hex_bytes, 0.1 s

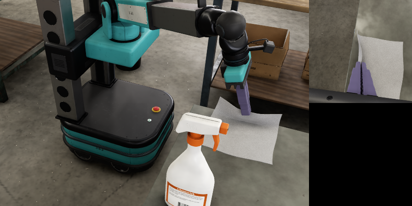R 280 641 795, 30 95 -7, -36 4 -93, 2. Camera 1477, 1 62 79, 100 -2 0

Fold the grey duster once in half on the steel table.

80D8D47E38477F6808FFF
